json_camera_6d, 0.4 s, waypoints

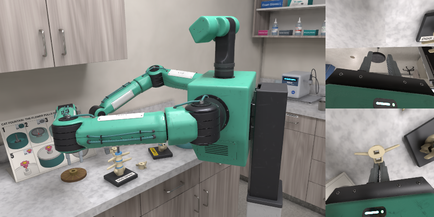R -283 218 1413, 14 93 33, 40 25 -88, 4. L -364 219 1154, 22 96 -15, 90 -14 41, 38. Base. Camera 679, -3 -96 -28
{"right": {"position": [-0.283, 0.218, 1.413], "rotation": [0.904, -0.261, 0.338, 0.401, 0.252, -0.880], "gripper": 0.004}, "left": {"position": [-0.364, 0.219, 1.154], "rotation": [-0.375, 0.223, 0.900, 0.900, -0.144, 0.410], "gripper": 0.038}, "base": [0.000, 0.000, 0.000]}

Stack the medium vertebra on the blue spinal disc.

{"right": {"position": [-0.249, 0.137, 1.377], "rotation": [0.984, -0.131, -0.117, -0.076, 0.281, -0.957], "gripper": 0.000}, "left": {"position": [-0.364, 0.218, 1.154], "rotation": [-0.375, 0.222, 0.900, 0.900, -0.143, 0.411], "gripper": 0.038}, "base": [0.000, 0.000, 0.000]}
